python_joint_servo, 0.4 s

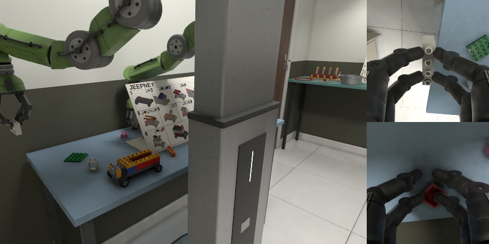R joints -14 15 27 29 28 -90 -42, 513 -81 26, -7 0 -100, 12 99 -1, 10, tips 19 -13 146, 18 13 146, -18 16 148, -18 -13 146. L joints 34 -8 49 61 134 128 -164, 434 433 181, 0 1 -100, 9 -100 -1, 9, tips 18 13 145, 18 -12 145, -18 -12 145, -18 13 145. Torso joints 834. Base. Camera -461 535 413, 69 -66 -31, -69 -72 0
right.servo_j([-0.252, 0.270, 0.472, 0.507, 0.480, -1.565, -0.739])
right.gripper.move(0.010)
right.move_thumb(0.019, -0.013, 0.146)
right.move_index(0.018, 0.013, 0.146)
right.move_middle(-0.018, 0.016, 0.148)
right.move_ring(-0.018, -0.013, 0.146)
left.servo_j([0.586, -0.135, 0.862, 1.066, 2.337, 2.238, -2.869])
left.gripper.move(0.009)
left.move_thumb(0.018, 0.013, 0.145)
left.move_index(0.018, -0.012, 0.145)
left.move_middle(-0.018, -0.012, 0.145)
left.move_ring(-0.018, 0.013, 0.145)
torso.move(0.834)
base.move(0.000, 0.000, 0.000)

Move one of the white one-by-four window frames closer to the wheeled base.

right.servo_j([-0.214, 0.280, 0.471, 0.475, 0.515, -1.625, -0.757])
right.move_thumb(0.019, -0.012, 0.146)
right.move_middle(-0.018, 0.013, 0.147)
right.move_ring(-0.018, -0.016, 0.148)
left.servo_j([0.585, -0.135, 0.862, 1.065, 2.336, 2.239, -2.869])
left.gripper.move(0.000)
left.move_thumb(0.018, -0.004, 0.137)
left.move_index(0.018, 0.015, 0.129)
left.move_middle(-0.018, 0.017, 0.128)
left.move_ring(-0.018, -0.016, 0.128)
